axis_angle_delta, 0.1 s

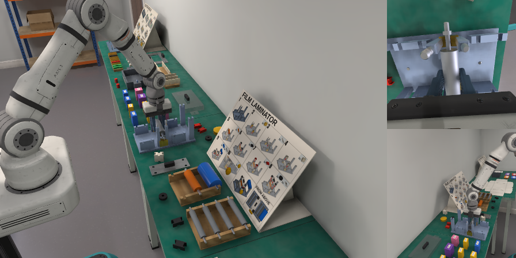R 541 206 62, 0 0 -100, -99 11 0, 29. Base. Camera 205 -889 789, 35 76 -55, 90 -43 -3

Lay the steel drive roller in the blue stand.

position: -0.1 0.0 0.2; gripper: 2.1
